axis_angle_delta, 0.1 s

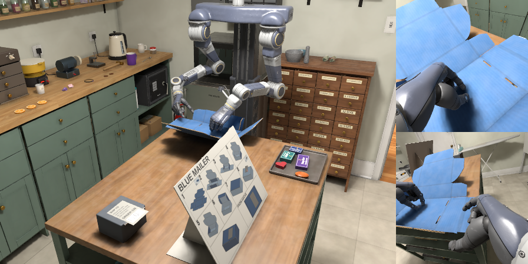R 300 -171 918, 13 78 -61, 99 -11 8, 54, tips 15 0 124, 15 93 125, 6 44 74, -10 40 66, -21 39 59. L 382 33 905, -13 -32 -94, -96 28 4, 2, tips 15 -34 125, 16 -59 126, 6 -44 74, -10 -40 66, -22 -39 60. Base. Camera 1812 741 1685, -78 -44 -45, -48 88 -2

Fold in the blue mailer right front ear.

right position: 0.2 1.8 -0.5; rotation: -0.88 0.12 -0.46 0.2; gripper: 5.4; thumb: 0.0 0.0 0.0; index: 0.0 0.1 0.0; middle: 0.0 0.0 -0.1; ring: 0.0 0.0 -0.1; little: 0.0 0.0 0.0
left position: 0.0 0.0 -1.6; rotation: -0.25 -0.02 0.97 0.1; thumb: 0.0 0.0 0.0; index: 0.0 0.0 0.0; middle: 0.0 0.0 0.0; ring: 0.0 0.0 0.0; little: 0.0 0.0 0.0
base: 0.0 0.0 0.0
